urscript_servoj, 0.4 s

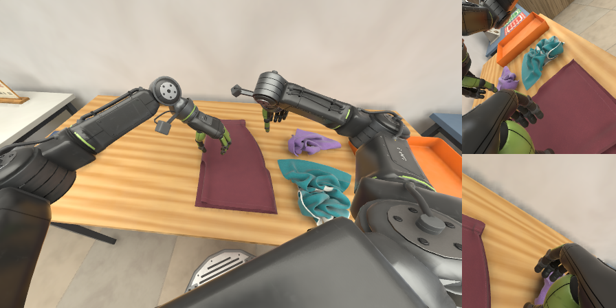R joints 69 57 -61 116 42 -115 87, 472 -346 150, -4 -12 -99, 66 -75 6, 47, tips 15 16 124, 21 78 125, 4 78 125, -13 78 122, -28 80 109. L joints 84 8 -78 76 109 -74 -50, 435 -105 140, 1 0 -100, 42 91 0, 47, tips 15 -16 125, 21 -77 125, 4 -77 125, -13 -78 122, -27 -81 109. Torso joints 365. Base. Head -22 50. Camera 95 -31 529, 59 -24 -77, -38 -93 0
servoj([1.2061, 0.9917, -1.0607, 2.0211, 0.7314, -2.0124, 1.5108]) # right
rq_move(131) # right
set_thumb([0.015, 0.016, 0.124]) # right
set_index([0.021, 0.078, 0.125]) # right
set_middle([0.004, 0.078, 0.125]) # right
set_ring([-0.013, 0.078, 0.122]) # right
set_little([-0.028, 0.080, 0.109]) # right
servoj([1.4643, 0.1423, -1.3670, 1.3328, 1.8967, -1.2862, -0.8748]) # left
rq_move(131) # left
set_thumb([0.015, -0.016, 0.125]) # left
set_index([0.021, -0.077, 0.125]) # left
set_middle([0.004, -0.077, 0.125]) # left
set_ring([-0.013, -0.078, 0.122]) # left
set_little([-0.027, -0.081, 0.109]) # left
set_torso([0.365])
set_base([0.000, 0.000, 0.0000])
set_head([-0.3857, 0.8731])

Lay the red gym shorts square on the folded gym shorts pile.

servoj([1.5987, 0.9695, -1.5717, 1.9912, 1.0175, -2.0150, 2.0245]) # right
rq_move(127) # right
set_index([0.021, 0.077, 0.125]) # right
set_middle([0.004, 0.079, 0.125]) # right
set_ring([-0.013, 0.079, 0.122]) # right
servoj([1.4606, 0.1269, -1.3613, 1.2152, 1.9217, -1.3313, -0.9832]) # left
rq_move(128) # left
set_index([0.021, -0.078, 0.125]) # left
set_middle([0.004, -0.078, 0.125]) # left
set_torso([0.364])
set_base([0.000, 0.000, -0.0004])
